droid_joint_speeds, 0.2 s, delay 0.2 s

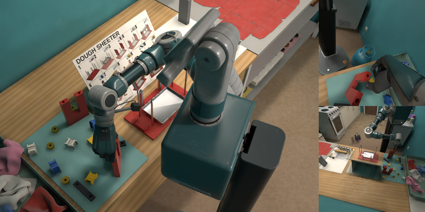R joints 57 41 -78 119 83 -71 -43, 346 -10 178, 6 -12 -99, -42 90 -14, 22, tips 15 21 124, 16 72 125, 6 44 74, -10 40 66, -22 39 59. Torso joints 841. Base. Camera -39 460 1220, 25 -55 -80, -91 -41 0

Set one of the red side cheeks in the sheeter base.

[-0.02, 0.01, -0.01, -0.02, -0.01, 0.02, -0.03, 0.69, -0.001, -0.009, 0.000, 0.001, 0.008, 0.000, 0.000, 0.000, 0.000, 0.000, 0.000, 0.000, 0.000, 0.000, 0.000, 0.000, 0.000, 0.000, 0.00]
